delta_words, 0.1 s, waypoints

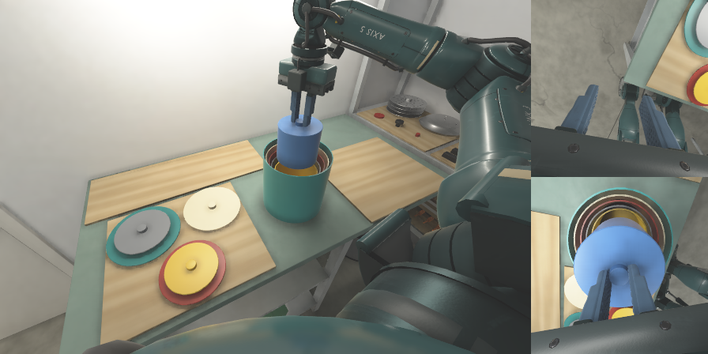R 84 238 472, 0 100 0, 77 0 -64, 22. L -449 246 80, 0 100 0, 82 0 57, 50. Base. Head -35 42. Camera 527, 0 67 74, 100 0 0

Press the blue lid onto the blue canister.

R right 2 down 23 near 1 tipaway 0 close 22 L right 1 up 1 near 1 B500500500 E503499
